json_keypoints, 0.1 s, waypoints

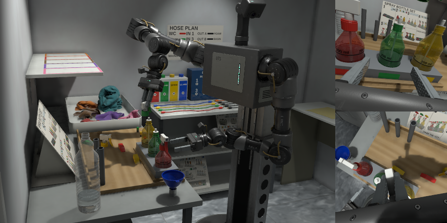R 511 -137 293, 46 21 -86, 41 -91 0, 14. L 409 -36 99, 90 -41 -14, -42 -91 0, 88. Base. Camera 1287 1106 695, -56 -77 -29, -81 58 2
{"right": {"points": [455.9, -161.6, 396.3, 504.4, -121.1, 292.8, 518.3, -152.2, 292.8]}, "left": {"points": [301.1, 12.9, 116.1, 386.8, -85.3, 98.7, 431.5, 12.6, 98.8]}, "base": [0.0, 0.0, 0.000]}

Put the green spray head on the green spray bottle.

{"right": {"points": [442.3, -115.1, 368.2, 489.4, -75.4, 264.7, 499.6, -92.7, 264.7]}, "left": {"points": [301.5, 13.8, 115.9, 387.2, -84.4, 98.5, 431.8, 13.4, 98.6]}, "base": [-0.8, 0.0, 0.001]}
